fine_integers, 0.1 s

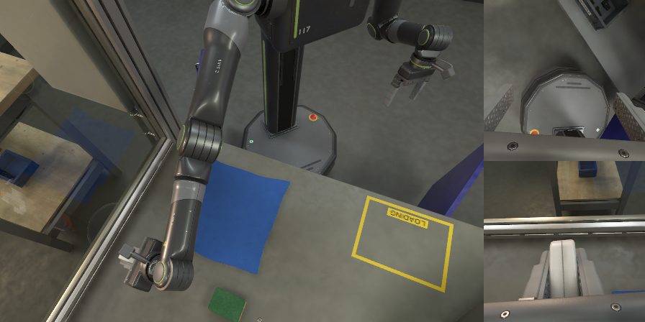R 480 -715 898, -54 -61 -58, -76 65 1, 24. L 305 235 824, 19 -26 -95, 3 -96 27, 110. Camera 739 -429 1666, -46 9 -88, 37 93 -9
48035,-71475,89795,9301,-20254,4731,2390,30480,23544,82390,28584,750,2669,11000

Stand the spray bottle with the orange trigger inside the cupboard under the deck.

48970,-70922,91665,9813,-20003,5109,0,30488,23514,82395,28579,751,2670,11000
